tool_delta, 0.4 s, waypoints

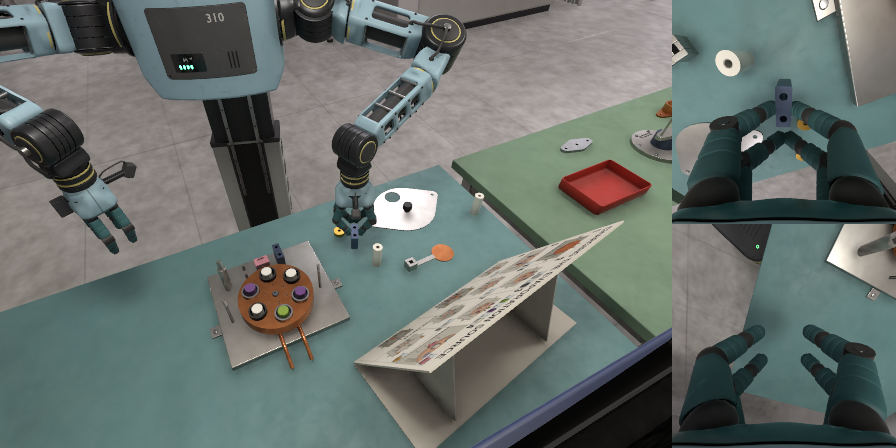R -445 525 487, 0 100 0, 74 0 -67, 38, tips 18 -27 131, 19 27 131, -19 28 131, -19 -27 131. L 22 634 604, 0 100 0, -100 0 1, 10, tips 19 13 130, 19 -14 131, -19 -4 128, -19 6 128. Base. Camera 1555, -2 72 69, 100 3 0

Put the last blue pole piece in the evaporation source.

R499500500500500500501i500501500m500500500r500500500 L550670461500500469490t500485493i500525487m500514492r500486493 B500500500
